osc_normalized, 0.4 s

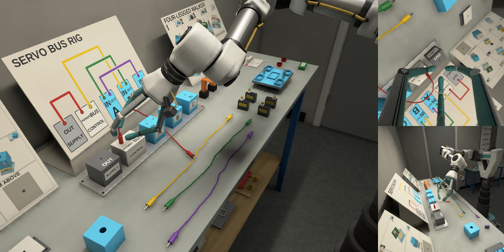R 657 206 161, 59 26 -76, 73 23 65, 28, tips 0 -21 200, 17 10 199, -17 10 199. Base. Camera 214 674 610, 39 -72 -57, -88 -47 -1

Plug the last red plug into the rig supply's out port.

[-0.138, -0.249, -0.025, 0.147, 0.598, -0.183, 0.66, 0.000, 0.000, 0.000, 0.000, 0.000, 0.000, 0.000, 0.000, 0.000, 0.000, 0.000, 0.000]
